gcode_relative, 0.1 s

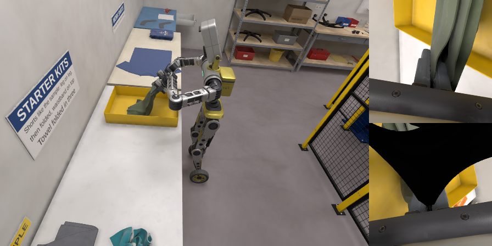R 474 -45 1070, 67 26 -70, 74 -9 67, 6. L 484 78 1076, 68 2 -74, -73 8 -67, 4. Base. Camera 359 1372 2010, -9 -72 -68, -99 2 11

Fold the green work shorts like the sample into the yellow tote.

T1 G91 G1 X-7.9 Y0.5 Z-8.5 A-0.5 B-1.1 C0.0 S4.2
T2 G91 G1 X-8.2 Y-0.1 Z-9.8 A-0.7 B-1.2 C0.0 S4.8
